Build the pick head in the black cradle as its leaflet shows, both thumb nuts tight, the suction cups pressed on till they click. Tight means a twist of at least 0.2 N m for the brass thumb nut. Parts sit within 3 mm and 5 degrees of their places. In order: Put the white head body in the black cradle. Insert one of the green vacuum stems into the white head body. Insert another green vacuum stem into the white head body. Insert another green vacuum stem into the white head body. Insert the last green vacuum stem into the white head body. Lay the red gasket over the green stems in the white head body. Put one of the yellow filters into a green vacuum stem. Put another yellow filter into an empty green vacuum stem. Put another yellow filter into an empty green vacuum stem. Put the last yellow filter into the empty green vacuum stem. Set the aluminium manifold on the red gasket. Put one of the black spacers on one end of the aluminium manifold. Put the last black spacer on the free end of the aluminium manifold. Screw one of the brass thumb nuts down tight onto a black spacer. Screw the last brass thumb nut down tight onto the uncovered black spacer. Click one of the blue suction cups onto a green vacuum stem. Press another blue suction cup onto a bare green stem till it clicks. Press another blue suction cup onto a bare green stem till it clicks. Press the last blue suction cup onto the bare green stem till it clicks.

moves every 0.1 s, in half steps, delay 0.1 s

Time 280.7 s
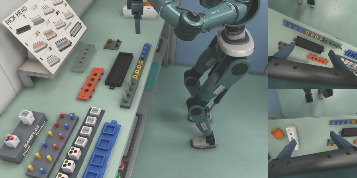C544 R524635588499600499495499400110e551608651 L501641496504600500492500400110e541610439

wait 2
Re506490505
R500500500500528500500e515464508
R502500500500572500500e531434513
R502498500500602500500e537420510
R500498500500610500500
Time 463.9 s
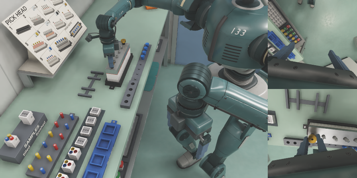C544 R464680473501600501498499600026e496626541 L529641345504600502550500413110e594610321

R498502500500610500500
R498502500500610500500e498494498
R498502500500610500500
R498502500500610500500
R498502500500608498500
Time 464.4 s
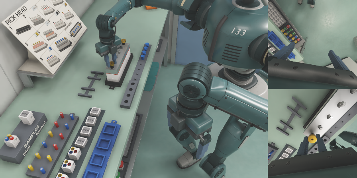C544 R464680473502600499583499555026e496626541 L529641345504600502550500413110e594610321

R498502500500610498500
R498502500502590500500
R498502500502548500500
R498502500500514500500
hold
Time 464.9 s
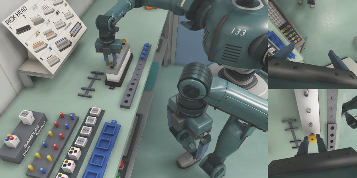C544 R464680473501600499599498488026e496627540 L529641345504600502550500413110e594610321

hold
R498502500500454500515
R498502500500408500509
R500502500500386500500
R502500500498386500500
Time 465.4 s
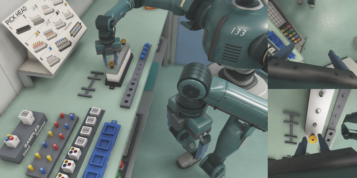C544 R463680473502600499596498529035e496627540 L529641345504600502550500413110e594610321

R502498498498386500500e502492504
R502500498500386500500
R502500500500388502500
R502500500500386500500
R498498502500386500500
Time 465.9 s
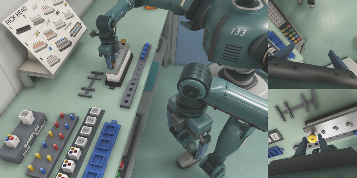C544 R464680473502600501523499597035e496626540 L529641345504600502550500413110e594610321

R498498500500386500500
R498500500498386500500
R500500500498386500500
R500500500500386500500
R500500500500386502500e498492498
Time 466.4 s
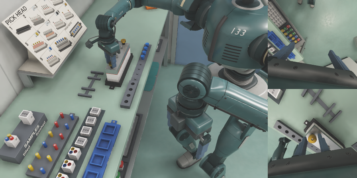C544 R464680473501600501428500569035e496627540 L529641345504600502550500413110e594610321

R500500500500386500500
R500500500500386500500
R500500500500386500500
R500500500498384500500
R500500500498386500500
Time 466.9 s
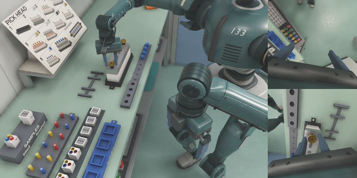C544 R463680473499600501404499473035e496626540 L529641345504600502550500413110e594610321

R500500500500386500500
R500500500500386500500
R500500500500386500500
R500500500500386500500e500490502
R500500500500386500500
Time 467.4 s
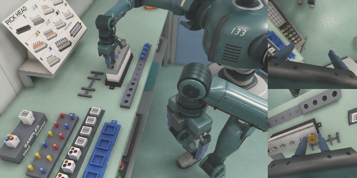C544 R464680473499600499475499403035e496626540 L529641345504600502550500413110e594610321

R498498500500386500500
R498500502500386500500
R500502502500386500500
R502502500500400500478
R502500498500480500500
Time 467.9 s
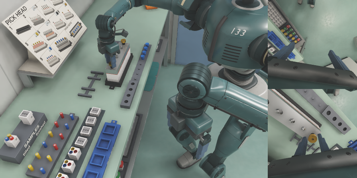C544 R463680473500600498563499423035e496625540 L529641345504600502550500413110e594610321

R500500498500564500500
R500500500500606500500
R500500500500614500500
R500500500500614500500
R500500500500616500500e500496500
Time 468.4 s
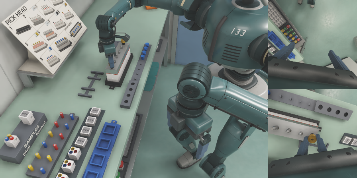C544 R464680473500600498525499403026e496626540 L529641345504600502550500413110e594610321

R500500500500614500500
R500500500500614500500
R500500500500616500500
R500500500500616500500
R500498500500614498500
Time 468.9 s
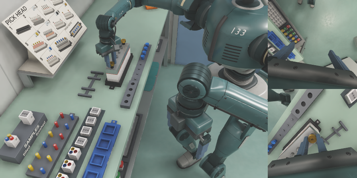C544 R464680473498600500421499438026e496626541 L529641345504600502550500413110e594610321

R500498500500612498500
R500498500500614500500e498494498
R500500500500614500500
R500500500500616500500
R500500498500614500500
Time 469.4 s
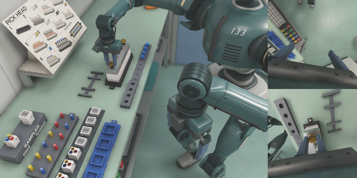C544 R464680473500600501407499536025e496626541 L529641345504600502550500413110e594610321

R500500498500614498500
R500500498500614498500
R500500500500614500500
R500500500500614500500
R500500500500616500500e500498500
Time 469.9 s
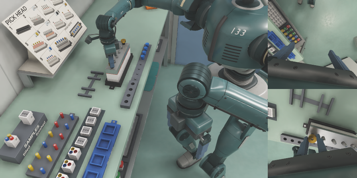C544 R464680473501600501484499599025e496627541 L529641345504600502550500413110e594610321

R500502500500614498500
R500502500500614498500
R500500500502614500500
R500500500502614500500
R498500500500614498500e498496498
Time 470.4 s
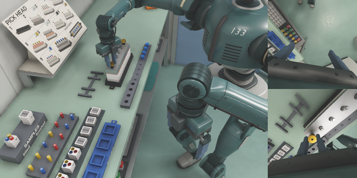C544 R464680473502600500570499572025e496627541 L529641345504600502550500413110e594610321

R500500500500616498500
R500500500500606500500
R500500500500568500500
R500500500500528500500
hold
